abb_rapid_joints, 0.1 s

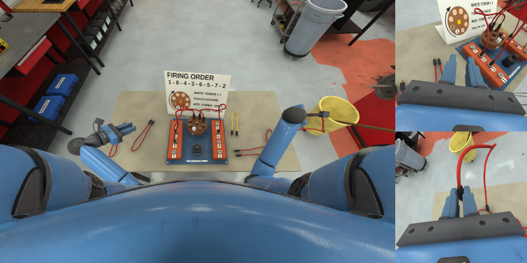R joints 28 5 122 -26 -78 -125, 476 -535 265, 41 -70 -58, -90 -19 -40, 14. L joints 53 -1 115 67 -105 110, 431 349 222, 66 -61 -44, -68 -73 0, 23. Torso joints 806. Base. Head 0 63. Camera 94 0 832, 45 0 -89, 0 -100 0
T_ROB_R: MoveAbsJ [28.2,5.2,122.0,-25.8,-78.4,-125.1], vmax, fine, tool0;
T_ROB_R: g_MoveTo 13.6;
T_ROB_L: MoveAbsJ [52.7,-0.8,114.7,67.4,-105.0,109.6], vmax, fine, tool0;
T_ROB_L: g_MoveTo 22.8;
Set_torso [806.0];
Set_base [0.0,0.0,0.0];
Set_head [0.0,63.0];

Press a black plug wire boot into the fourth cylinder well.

T_ROB_R: MoveAbsJ [23.5,-0.8,125.1,-34.4,-65.9,-122.8], vmax, fine, tool0;
T_ROB_R: g_MoveTo 0.0;
T_ROB_L: MoveAbsJ [52.8,-0.8,114.7,67.5,-105.0,109.6], vmax, fine, tool0;
